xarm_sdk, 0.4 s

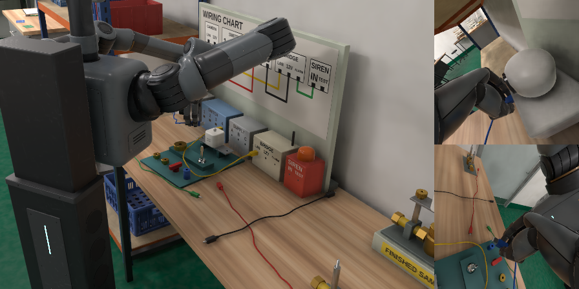R 328 -160 189, 0 0 -100, -98 -20 0, 10, tips 16 32 124, 25 59 125, 6 59 124, -14 43 56. L 709 81 61, 9 -5 -99, -56 -83 0, 13, tips 17 -31 123, 25 -61 125, 6 -60 124, -13 -40 66. Base. Camera -814 -731 747, 82 35 -45, 40 -92 2
right.set_servo_cartesian([327.6, -159.7, 189.2, 179.8, -0.2, -78.4])
right.set_gripper_position(89)
right.move_thumb(16.2, 32.2, 123.7)
right.move_index(24.5, 58.5, 124.6)
right.move_middle(5.6, 58.9, 124.5)
right.move_ring(-13.5, 42.7, 56.2)
left.set_servo_cartesian([709.2, 80.6, 60.8, -179.9, -5.8, -34.3])
left.set_gripper_position(119)
left.move_thumb(17.0, -30.6, 123.3)
left.move_index(24.7, -60.8, 125.0)
left.move_middle(5.6, -60.4, 124.4)
left.move_ring(-13.1, -39.9, 66.3)
base.move(0.0, 0.0, 0.0)

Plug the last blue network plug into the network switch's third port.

right.set_servo_cartesian([327.5, -159.4, 189.2, 179.8, -0.3, -78.4])
right.set_gripper_position(0)
right.move_thumb(19.0, 50.8, 117.8)
right.move_index(23.6, 48.0, 120.7)
right.move_middle(5.6, 52.7, 122.0)
right.move_ring(-13.4, 42.1, 56.7)
left.set_servo_cartesian([712.2, 77.3, 60.6, -179.8, -6.1, -34.3])
left.set_gripper_position(103)
left.move_thumb(17.1, -28.6, 123.3)
left.move_index(24.7, -60.3, 124.0)
left.move_middle(5.6, -52.5, 124.5)
left.move_ring(-13.2, -39.9, 66.4)
